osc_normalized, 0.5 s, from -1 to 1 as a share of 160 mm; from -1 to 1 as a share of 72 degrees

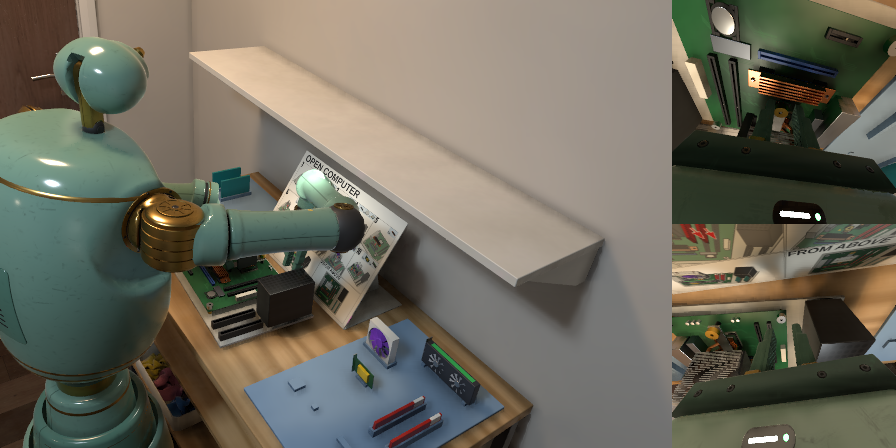R 477 -150 93, -25 3 -97, -10 -99 -1, 24. L 394 -1 61, 28 -9 -96, 28 96 -1, 25. Base. Camera -403 -942 964, 67 51 -53, 66 -75 11

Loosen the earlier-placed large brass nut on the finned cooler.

[0.000, 0.000, 0.000, 0.000, 0.000, 0.000, 0.57, 0.051, -0.022, 0.003, -0.002, -0.004, -0.004, 0.57, 0.000, 0.000, 0.000]
